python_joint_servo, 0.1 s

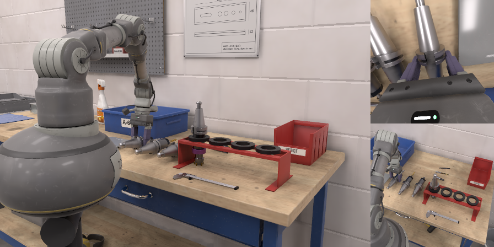R joints -60 68 13 76 -12 46 29, 232 515 33, -11 -10 -99, -71 71 0, 63. Torso joints 305. Camera 213 -920 397, 15 97 -20, 99 -15 0
arm.servo_j([-1.039, 1.181, 0.222, 1.324, -0.214, 0.798, 0.512])
arm.gripper.move(0.063)
torso.move(0.305)

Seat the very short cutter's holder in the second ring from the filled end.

arm.servo_j([-1.034, 1.138, 0.227, 1.354, -0.210, 0.810, 0.513])
arm.gripper.move(0.052)
